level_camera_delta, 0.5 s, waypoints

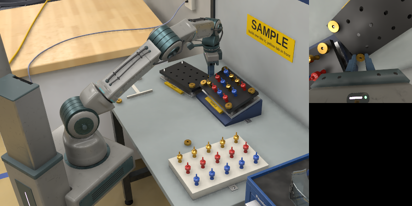R 178 919 1585, 0 100 0, -6 0 100, 25. Base. Camera 1782, -4 55 83, 100 7 0

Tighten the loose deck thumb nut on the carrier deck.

R500500500500637499475
